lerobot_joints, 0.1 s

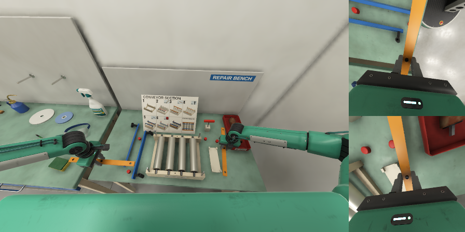R joints 63 58 -103 103 -115 59 -113, 478 -341 934, 1 0 -100, -23 -97 0, 24. L joints 87 82 -122 131 65 -64 -40, 353 385 1054, 1 0 -100, -100 7 -1, 24. Torso joints 886. Base. Camera 132 -1 1673, 65 0 -76, -1 -100 0
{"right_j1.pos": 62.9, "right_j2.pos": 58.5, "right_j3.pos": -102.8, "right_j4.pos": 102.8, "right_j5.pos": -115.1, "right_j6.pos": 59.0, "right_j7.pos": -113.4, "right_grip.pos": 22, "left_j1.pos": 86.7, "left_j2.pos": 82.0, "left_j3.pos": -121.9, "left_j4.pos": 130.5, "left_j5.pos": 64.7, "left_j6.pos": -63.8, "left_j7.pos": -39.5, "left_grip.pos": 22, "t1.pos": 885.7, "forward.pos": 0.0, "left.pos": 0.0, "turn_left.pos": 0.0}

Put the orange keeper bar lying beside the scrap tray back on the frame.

{"right_j1.pos": 65.3, "right_j2.pos": 54.9, "right_j3.pos": -101.2, "right_j4.pos": 104.8, "right_j5.pos": -114.0, "right_j6.pos": 64.1, "right_j7.pos": -98.9, "right_grip.pos": 0, "left_j1.pos": 86.6, "left_j2.pos": 82.0, "left_j3.pos": -121.9, "left_j4.pos": 130.5, "left_j5.pos": 64.7, "left_j6.pos": -63.8, "left_j7.pos": -39.5, "left_grip.pos": 0, "t1.pos": 886.6, "forward.pos": 0.0, "left.pos": 0.0, "turn_left.pos": 0.0}
